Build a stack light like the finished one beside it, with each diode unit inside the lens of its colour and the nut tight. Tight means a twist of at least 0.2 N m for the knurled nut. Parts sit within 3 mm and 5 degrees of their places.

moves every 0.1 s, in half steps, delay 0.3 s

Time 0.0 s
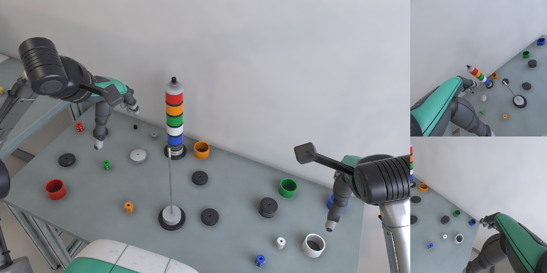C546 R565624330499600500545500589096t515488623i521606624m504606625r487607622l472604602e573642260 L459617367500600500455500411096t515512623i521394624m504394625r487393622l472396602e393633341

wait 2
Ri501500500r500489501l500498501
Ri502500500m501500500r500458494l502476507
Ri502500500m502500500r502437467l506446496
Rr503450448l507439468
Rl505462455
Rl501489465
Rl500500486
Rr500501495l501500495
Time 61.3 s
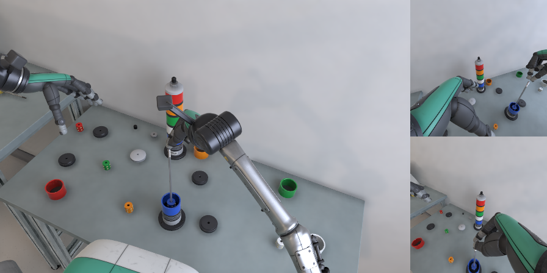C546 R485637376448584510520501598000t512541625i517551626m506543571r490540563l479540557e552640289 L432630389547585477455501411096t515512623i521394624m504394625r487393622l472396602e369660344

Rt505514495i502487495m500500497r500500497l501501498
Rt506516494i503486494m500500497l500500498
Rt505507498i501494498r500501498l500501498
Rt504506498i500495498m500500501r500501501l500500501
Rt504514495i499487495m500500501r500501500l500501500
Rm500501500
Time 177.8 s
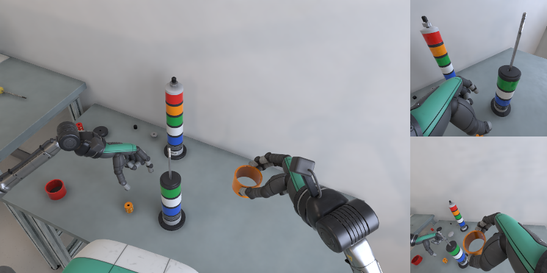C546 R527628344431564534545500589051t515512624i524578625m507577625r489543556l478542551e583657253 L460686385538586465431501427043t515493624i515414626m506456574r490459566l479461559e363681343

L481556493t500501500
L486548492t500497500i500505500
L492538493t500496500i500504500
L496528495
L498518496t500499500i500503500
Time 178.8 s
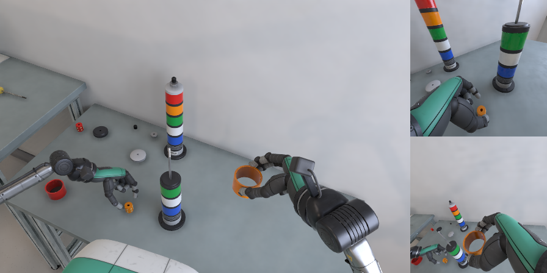C546 R527628344431564534545500589051t515512624i523578625m506577625r489543556l478542551e583657253 L451708383537586464430500429023t515481624i515429625m506456573r490459565l479461559e352679329

L498508499
L498514499
L498518499
L498520499
L498520499
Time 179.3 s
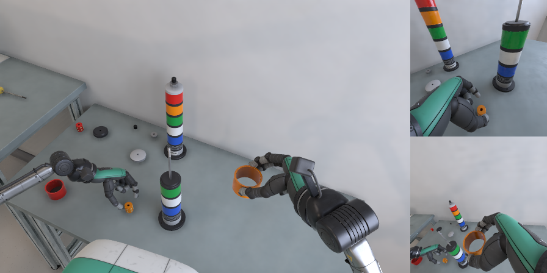C546 R528628344431564534545500589051t515512624i523578625m506577625r489543556l478542551e582657253 L451709383537586464430500429026t515481624i515425626m506456574r490459566l479461560e352679329

L500518500
L500514500
L498510499
L498506499
hold
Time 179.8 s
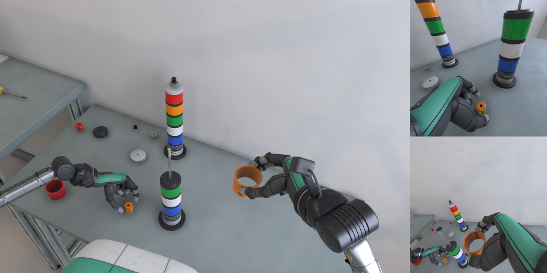C546 R527628344431564534545500589051t515512624i523578625m506577625r489543556l478542551e583657253 L451715383537586464430500429026t515481624i515425626m506456574r490459566l479461560e352679328

L500500500
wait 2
Lt500495500i500505500
hold
Lt500495500i500506500
Lt500495500i500506500
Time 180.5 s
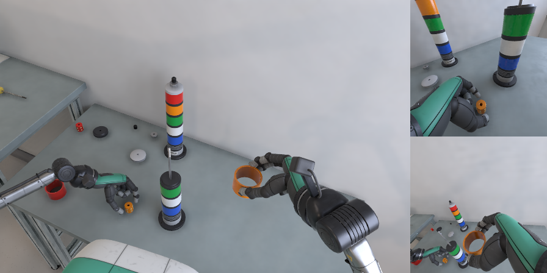C546 R528628344431564534545500589051t515512624i523578625m506577625r489543556l478542551e583657253 L451716383537586464430500429025t515481624i515425626m506456574r490459566l479461560e352679328

Li500506500
Lt500496500i500506500
Rm500495499 Lt500495500i500506500
Li500506500
Lt500498499i500504499r500500499
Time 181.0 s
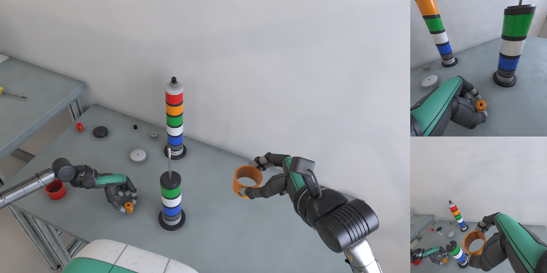C546 R528628344431564534545500589051t515512624i523578625m506577625r489543556l478542551e583657253 L451716383537586464430500429013t515473625i515434626m506456574r490459566l479461560e352679328

Lt500493498i501508497m500500498r500500498l500500498
Lt500491497i501509496m500500497r500500497
Li501508497m500500497r500500497l501500497
Lt501489498i502509498m500500497r500500497
Li501509498m500500497r500500497l501499497
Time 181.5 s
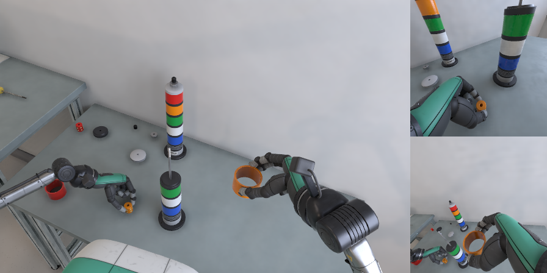C546 R528628344431564534545500589051t515512624i523578625m506577625r489543556l478542551e583657253 L451716383537586464430500429010t515472625i515438625m506456574r490459565l479461559e352679328

Lt501490498m500500497r500500497
hold
Lm500500497r500500497l500500498
L500498500
L500496500
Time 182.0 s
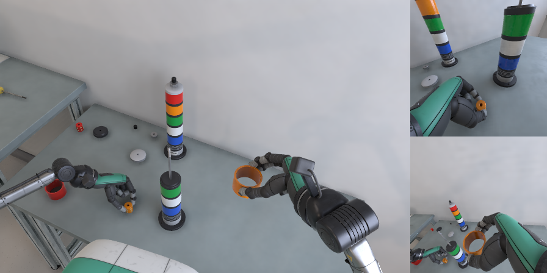C546 R528628344431564534545500589051t515512624i523578625m506577625r489543556l478542551e583657253 L451716383537586464430500429010t515471625i515437626m506456569r490459560l480460555e352679328

L498490499m500500497r499499498l500499498
L499486497
L501484498
L500484500m500499498r500499499l500499499
L500482500
L500482500
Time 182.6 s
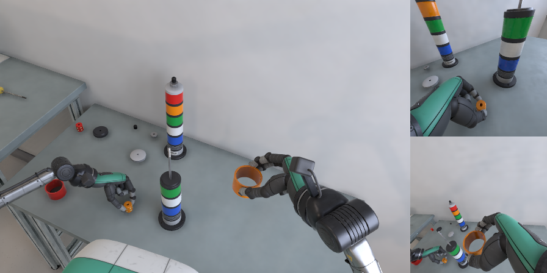C546 R527628344431564534545500589051t515512624i523578625m506577625r489543556l478542551e582657253 L450714382537586464430500429010t515471625i515437626m507456565r490459557l479459552e352679328

L500484500
hold
hold
hold
L500490500
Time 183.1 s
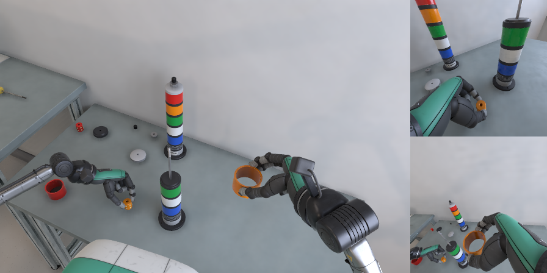C546 R527628344431564534545500589051t515512624i523578625m506577625r489543556l478542551e583657253 L450710383537586464430500429010t515471625i515437626m507455563r490458556l478458551e352679328

L500478500
L501460498
L501446498
L504430500
L508420502
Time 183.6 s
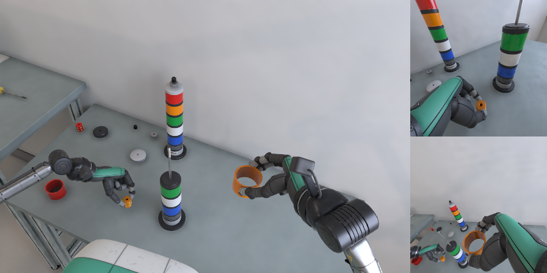C546 R528628344431564534545500589051t515512624i523578625m506577625r489543556l478542551e583657253 L450707383537586464430500429010t515471625i515437626m507455563r490458556l478458551e352679329

L514416504
L519416507500498500500e532502545
L525416508
L528414508500498500500e544492552
L528418508500498500500
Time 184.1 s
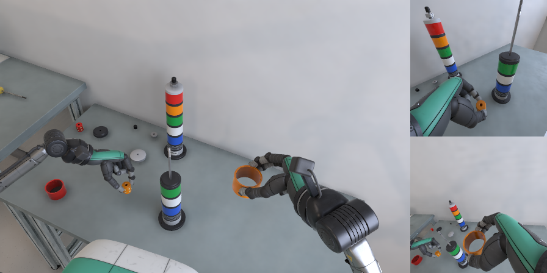C546 R527628344431564534545500589051t515512624i523578625m506577625r489543556l478542551e583657253 L452690383537586464430500429010t515471625i515437626m507455563r490458556l478458551e356680334

L525416508
L525416508500498500500
L525414505e554466539
L526414504
L525416505500498500500
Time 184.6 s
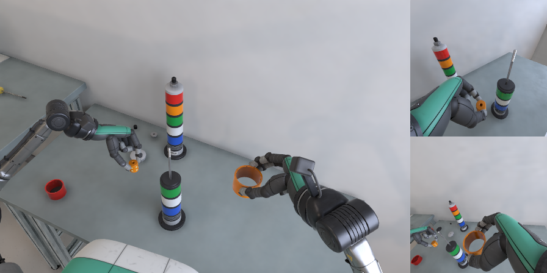C546 R528628344431564534545500589051t515512624i523578625m506577625r489543556l478542551e583657252 L460666385537586465431500427010t515471625i515437626m507455563r490458556l478458551e368678348

L526418506
L528420508501498498500
L531426502503498499500
L535436493502496501500
L544452477
